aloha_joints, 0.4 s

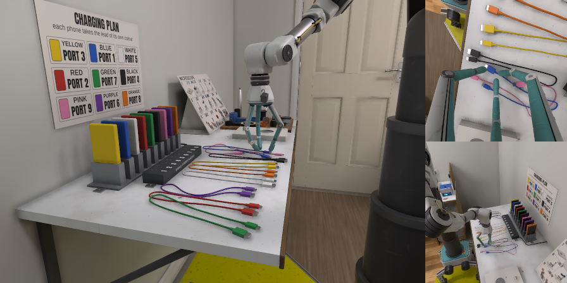R joints 35 69 -86 120 49 -62 73, 334 -330 35, -4 0 -100, 98 -22 -4, 27, tips 0 -33 200, 11 7 199, -11 7 199. Torso joints 521. Base. Camera 214 562 286, 30 -92 -25, -95 -30 -2
[0.617, 1.213, -1.493, 2.087, 0.848, -1.080, 1.269, 0.15, 0.000, -0.033, 0.200, 0.011, 0.007, 0.199, -0.011, 0.007, 0.199, 0.521, 0.000, 0.000, 0.000]

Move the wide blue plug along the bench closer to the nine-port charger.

[0.601, 1.189, -1.502, 2.049, 0.831, -1.058, 1.251, 0.15, 0.000, -0.034, 0.200, 0.012, 0.007, 0.199, -0.011, 0.007, 0.199, 0.521, 0.000, 0.000, 0.000]
